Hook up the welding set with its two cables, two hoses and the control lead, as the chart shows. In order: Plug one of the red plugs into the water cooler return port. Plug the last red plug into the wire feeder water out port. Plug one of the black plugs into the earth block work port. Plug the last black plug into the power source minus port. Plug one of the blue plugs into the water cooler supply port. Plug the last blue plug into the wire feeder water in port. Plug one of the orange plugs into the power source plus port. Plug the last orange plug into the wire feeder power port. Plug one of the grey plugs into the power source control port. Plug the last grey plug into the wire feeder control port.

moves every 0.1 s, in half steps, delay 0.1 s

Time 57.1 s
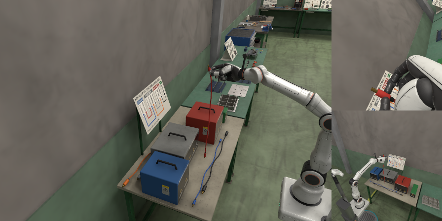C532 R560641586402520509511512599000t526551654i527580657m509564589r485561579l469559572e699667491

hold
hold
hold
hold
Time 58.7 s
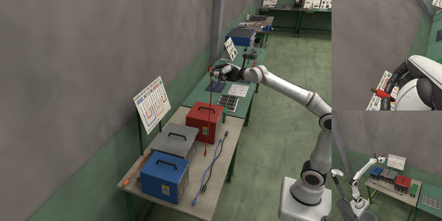C532 R560641586402520509511512599000t526551654i527580657m509564589r486561579l469559572e699667491

hold
hold
hold
hold
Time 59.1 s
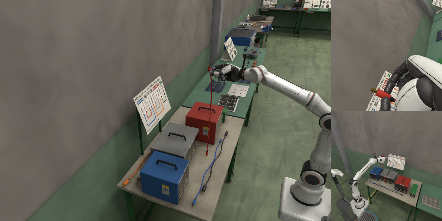C532 R560641586402520509511512599000t526551654i527580657m509564589r486561579l469559572e699667491

hold
hold
hold
hold
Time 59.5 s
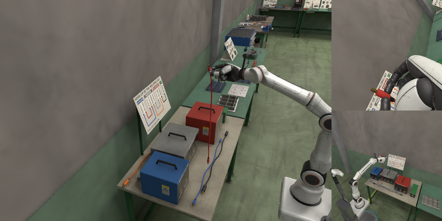C532 R560641586402520509511512599000t526551654i527580657m509564589r486561579l469559572e699667491

hold
hold
hold
hold
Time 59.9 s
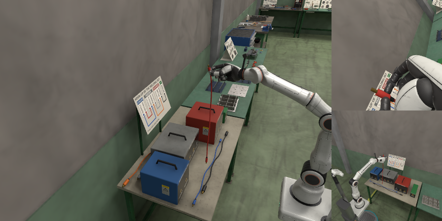C532 R560641586402520509511512599000t526551654i527580657m509564589r486561579l469559572e699667491

hold
hold
hold
hold
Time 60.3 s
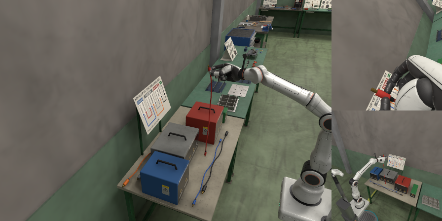C532 R560641586402520509511512599000t526551654i527580657m509564589r486561579l469559572e699667491

hold
hold
hold
hold
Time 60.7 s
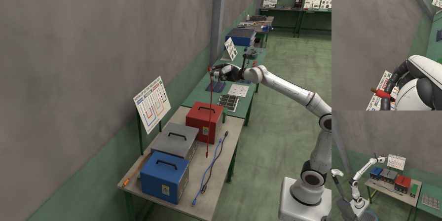C532 R560641586402520509511512599000t526551654i527580657m509564589r486561579l469559572e699667491

hold
hold
hold
hold
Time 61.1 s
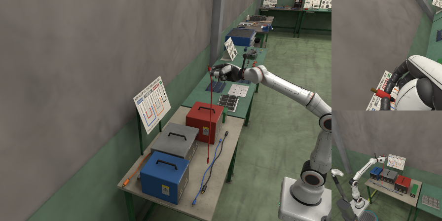C532 R560641586402520509511512599000t526551654i527580657m509564589r486561579l469559572e699667491

hold
hold
hold
hold
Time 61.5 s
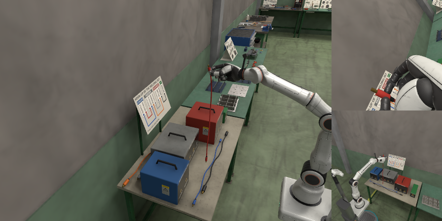C532 R560641586402520509511512599000t526551654i527580657m509564589r486561579l469559572e699667491

hold
hold
hold
hold
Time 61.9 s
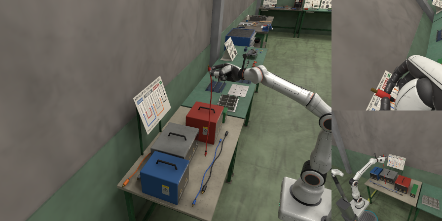C532 R560641586402520509511512599000t526551654i527580657m509564589r486561579l469559572e699667491

hold
hold
hold
R503502497502504501500
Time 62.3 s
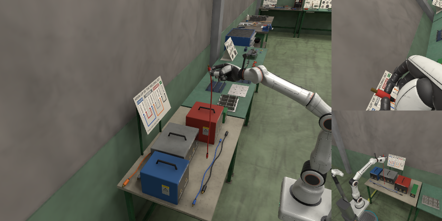C532 R560641586402520509511512599000t526551654i527580657m509564589r486561579l469559572e699667491

R505508494503506499500
R507514490503508499500
R509520491504510500500
R508524486507514499500
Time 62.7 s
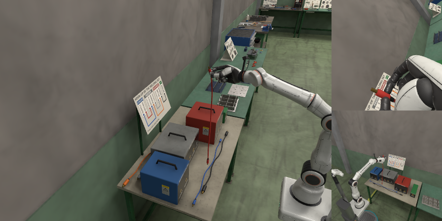C532 R561644585403520514516510598000t526551654i527580657m509564589r486561579l469559572e700667490

R510528483508518497500
R512534479508520497500
R513538475510522498500
R517546468510524498500
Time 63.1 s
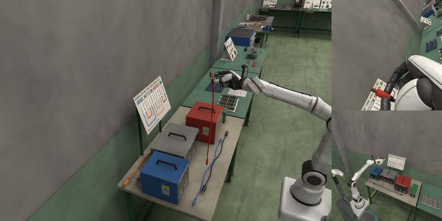C532 R563651582406521528529503596000t526551654i527580657m509564589r486561579l469559572e705667488

R521554459512524499500
R527564444512524497500
R529572434512524497500
R531576431512524497500
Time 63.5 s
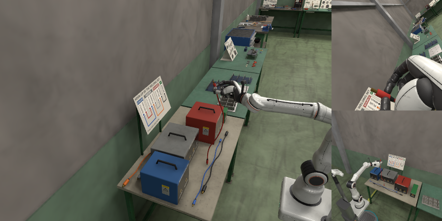C532 R569663573413519546546494589000t526551654i527580657m509564589r486561579l469559572e709667487

R529578430512522497500
R530574432509516495500
R529576436505508494500
R529580441504504491500
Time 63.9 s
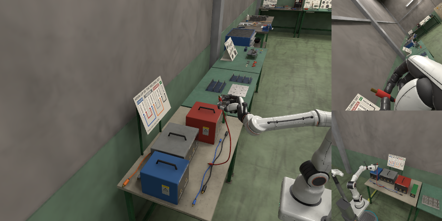C532 R576679558421516559557485581000t526551654i527580657m509564589r486561579l469559572e711667488

R528584442502502490500
R524588447500500489500
R518590451500500489500
R509594456499500487500
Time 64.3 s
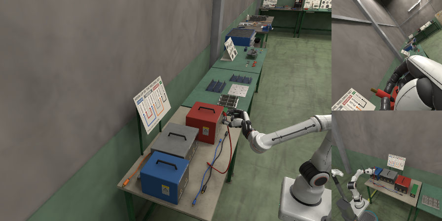C532 R581697545423520560557479580000t526551654i527580657m509564589r486561579l469559572e713667490

R500596461497500483500
R496598465494500480500
R492598470493500477500
R488598473493500477500t502518492i503479486
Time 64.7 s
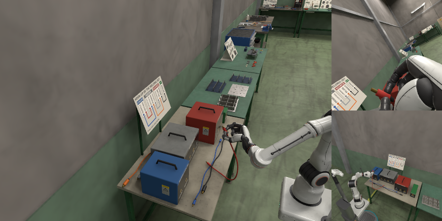C532 R581718536426530560554474580000t526551654i527580657m509564589r486561579l469559572e705667490

R483598475493500477500
R482596477492500479500
R482594477490500478500
R482592477489502475500
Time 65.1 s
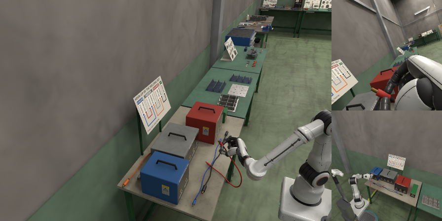C532 R577740530432544559550470581000t526550654i526580657m509564589r486561579l469559572e692667486

R480594476488504473500
R478594477486504472500
R476592476486504472500
R477590479484506471500
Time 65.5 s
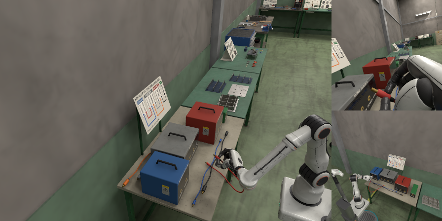C532 R573762525444561557547467582000t526550654i526580657m509564589r486561579l469559572e676671482

R474590480484506473500
R472588483481506474500
R473582488479504479500
R473572492472504485500
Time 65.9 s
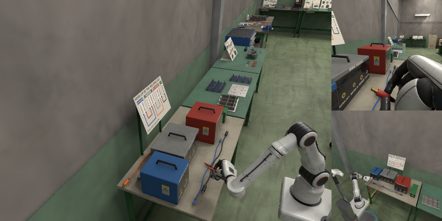C532 R568783520461576552546467583000t526550654i526580657m509564589r486561579l469559572e659678478

R475562498465506491500
R474556499463506494500
R473554501465506495500
R474548504468504494500
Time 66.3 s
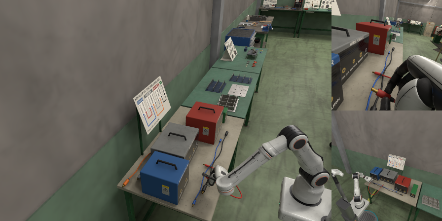C532 R562798518469589534549484586000t526550654i526580657m509564589r486561579l469559572e650684479

R480542506469504495500
R484536506475502491500
R487528505484500486500
R489524504489498484500
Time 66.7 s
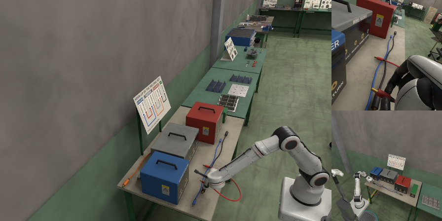C532 R557809518476595518552497586000t526550654i526580657m509564589r486561579l469559572e644688483

R492520503490498487500
R496516505491500490500
R498512504493500490500
R499508502
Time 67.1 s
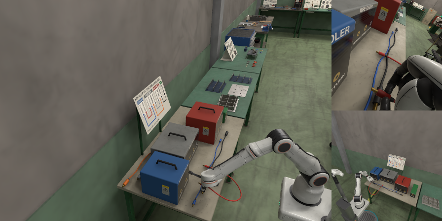C532 R556813519486598511551497586000t526550654i526580657m509564589r486561579l469559572e639693485

R499504502497498497500
hold
hold
hold
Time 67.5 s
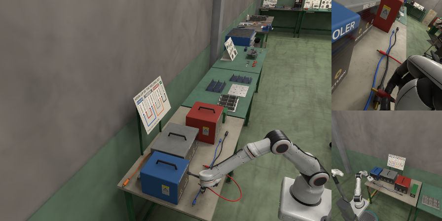C532 R556815519488599510551498586000t526550654i526580657m509564589r486561579l469559572e637695485

hold
hold
R503496503
hold
hold
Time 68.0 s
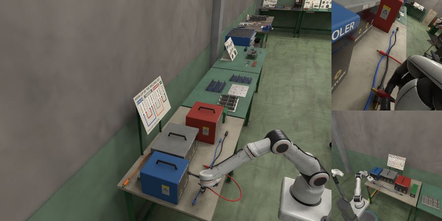C532 R556814519488599510551498586000t526550654i526580657m509564589r486561579l469559572e637695485

hold
R496498505
R488498508500498500500
R476496514499496497500
R466494518499494497500
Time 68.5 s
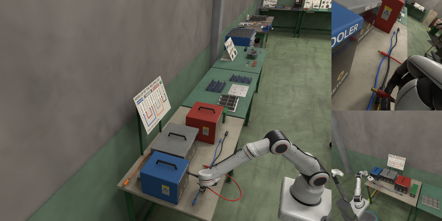C532 R554815520489599510550497587000t526550654i526580657m509564589r486561579l469559572e636695486

R465496519498492499500
R470498517500494500500
R482496512500496500500
R493496506
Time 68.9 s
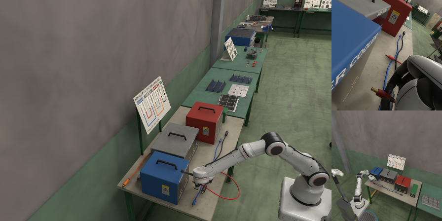C532 R546814524490599508546497589000t526550654i526580657m509564589r486561579l469559572e632700487

hold
R501498503
hold
hold
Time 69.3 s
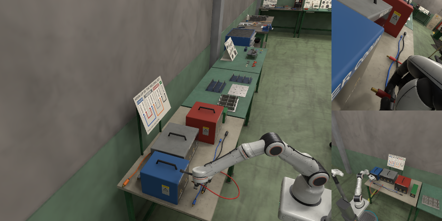C532 R545814524490599508545497589000t526550654i526580657m509564589r486561579l469559572e632700488

hold
R501496503
R496496505500498500500
R493498506
R491498505
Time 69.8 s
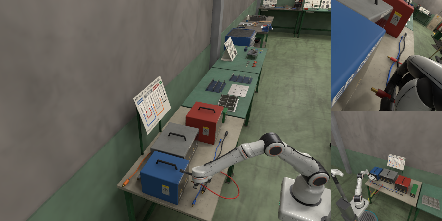C532 R544814525490599508545497589000t526550654i526580657m509564589r486561579l469559572e632701488

R491498505500498500500
R493498506
R493496506
R491496505
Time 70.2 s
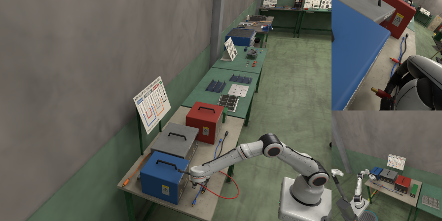C532 R542814526490599508544497590000t526550654i526580657m509564589r486561579l469559572e630702488

R491498505498498499500
R493498506
R493496506500498500500t501518493
R493496506
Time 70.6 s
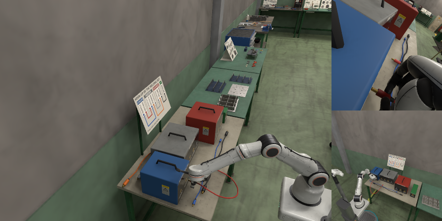C532 R540814527491599507543497590000t526550654i526580657m509564589r486561579l469559572e629704489

R491498505
R491498505
R493498506
R493496506
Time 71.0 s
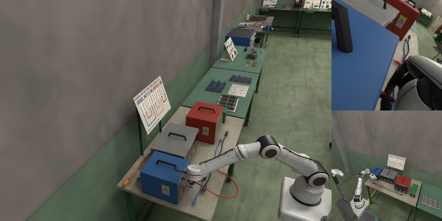C532 R538814528491599508543497590000t525550654i526579657m509564589r486561579l469559572e628706489

R493498506
R490498507
hold
hold
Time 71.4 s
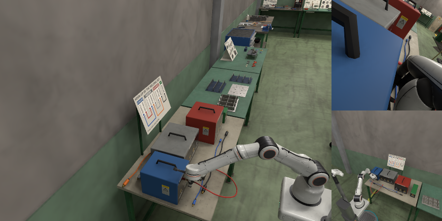C532 R536814529491599508543497590000t525550654i526580657m509564589r486561579l469559572e627708490

hold
R499496502
R495496502
R492496503
R489498504
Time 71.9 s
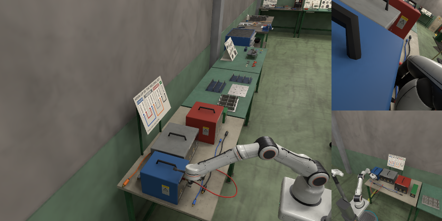C532 R535814529491599508543497590000t525550655i526580657m509564589r486561579l469559572e626708490

R491496505
R491496505
R489496506
R486496507
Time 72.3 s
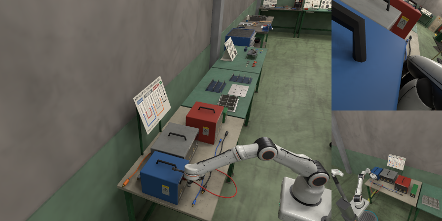C532 R534814529491599508543497590000t524550655i526580656m509564589r486561579l469559572e625710490

R486496507
R483496508t505518491
R483496508t505519490i504481489
R483496508
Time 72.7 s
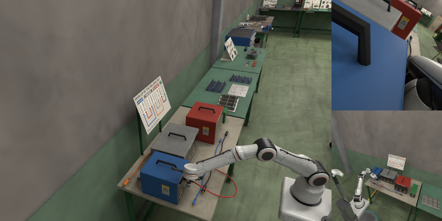C532 R532814530491599508543497590000t522550654i526579656m509564589r486561579l469559572e625711490

R484498506
R486498507
hold
hold
hold
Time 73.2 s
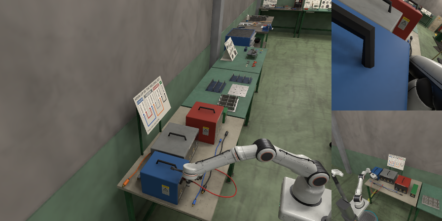C532 R532814530490599508543497590000t520551654i526580656m509564589r486561579l469559572e624712490

R492498503
R497498503
R497498503
R497498503
R497498503
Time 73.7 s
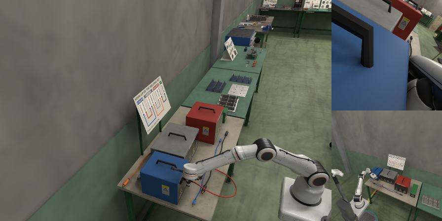C532 R532814530490599508543497590000t521551654i526579656m509564589r486561579l469559572e624712490

R497498501
R499498502
hold
R499498502
R500498500
R502498501
hold
R503498499
hold
R504498500
R505498498
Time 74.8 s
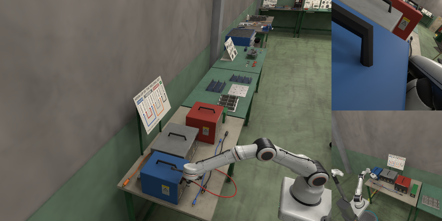C532 R532814530491599508543497590000t522550654i526579656m509564589r486561579l469559572e625711490

hold
R505498498
hold
hold
R504498502
hold
hold
hold
Rt504519490
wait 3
Rt503518491i503483490
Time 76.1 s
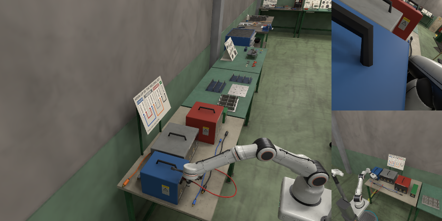C532 R532814530491599508543497590000t522550654i526579656m509564589r486561579l469559572e625711490

Rt502508496i502492496
Rt500499500i498500500
Rt499499500i493501499
Rt500499500i498501500
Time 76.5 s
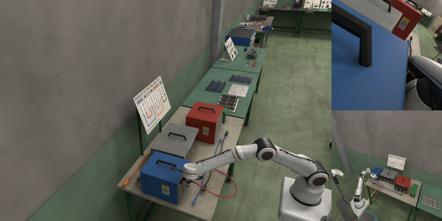C532 R532814530491599508543497590002t522549654i528580657m509564589r486561579l469559572e625711490

R502498501t500498500i499502500
Rt500496500i499503500
Rt501493500i498510499m500498507r500498506l501498505
Rt502496500m500499508r500498505l500498504
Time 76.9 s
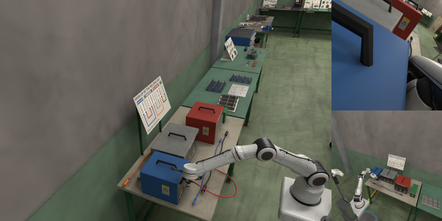C532 R532814530491599508543497590007t522545654i526583657m509564589r486561579l469559572e625711490

Rt502499500i499505500m500500508r500497510l501497508
Rm500500508r500499506l501499504
Rm500499507r499500505
Rm499499506r500500503l501500502
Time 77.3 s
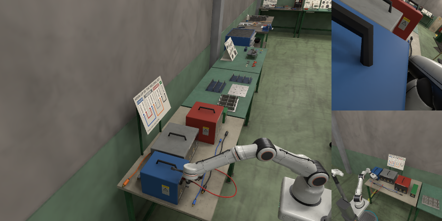C532 R532814530491599508543497590012t524543654i525591656m509562601r486558589l469556580e625711490

Rr500500503
Rr500500503l500500502
Rt500498500i499501500r500499502l500500503
R507492499t500497500i499502500
R511484496
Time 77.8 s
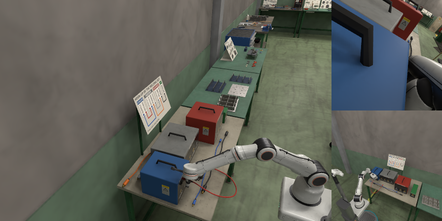C532 R532814530491599508543497590012t524543654i525591656m508561605r486558593l469556583e625711490

R515470496i500501500
R522458501
R532446512
R547444527
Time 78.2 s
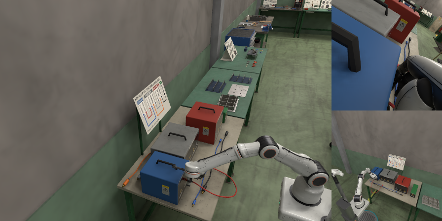C532 R535808529490599508542497590016t524540654i524593657m508562605r486557594l470556584e628706490

R558456546
R564472562500502500500
R566488573
R565498575500502500500
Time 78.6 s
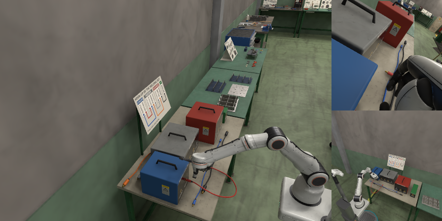C532 R546799538490599507543498590016t524540654i524593657m508562605r486557594l470556584e638694494

R567506576
R567508576502502501500
R565512575
R563516574502504501500
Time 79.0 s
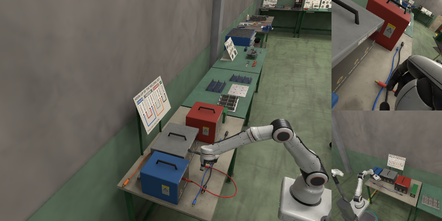C532 R560800555489599507543498590016t524540654i524593657m508562605r486557594l470556584e646687500

R560530571
R555546564
R541558547
R526564531
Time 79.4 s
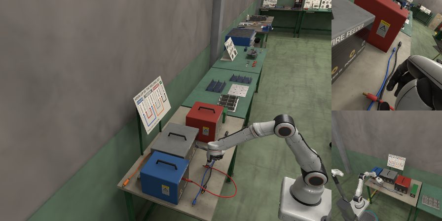C532 R573807570489599507545499589016t524540654i524593657m508562605r486557594l470556584e650685506

R515560515
R506550505
R503532499
R503518499502500501500
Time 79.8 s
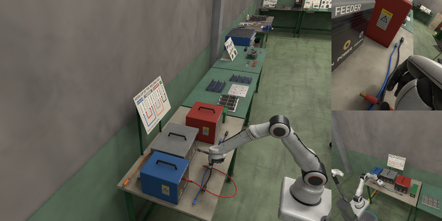C532 R576820574489599508545498589016t524540654i524593657m508562605r486557594l470556584e646689509

hold
hold
R500498500
hold
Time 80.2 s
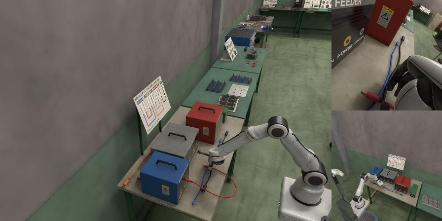C532 R577822574489599508545498589016t524540654i524593657m508562605r486557594l470556584e645690510

hold
hold
hold
R503500499
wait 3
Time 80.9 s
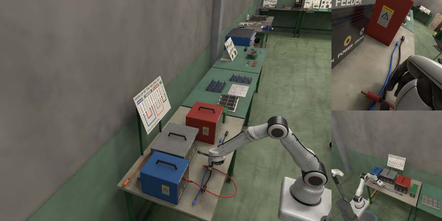C532 R576823574489599508545498589016t524540654i524593657m508562605r486557594l470556584e645690510

R495498502500502500500t501502500i500499500
R487500505t500504499i500497499m500500498r500500499l501500499
R482504507500502500500t500501500i500499500m501500500r499500500l500500501
R481506509t500502500i500498499m501500500r500500499l501500500
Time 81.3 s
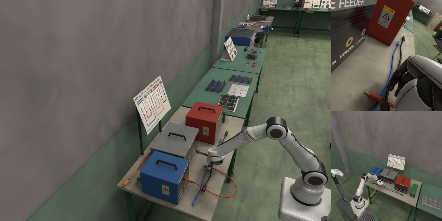C532 R574823575489599508546498589012t524543654i525591656m508562604r486557593l470556584e644691510

R486512507t500499501i500500501m500500501r500500501l500500501
R494518504
R497518501
R502516501
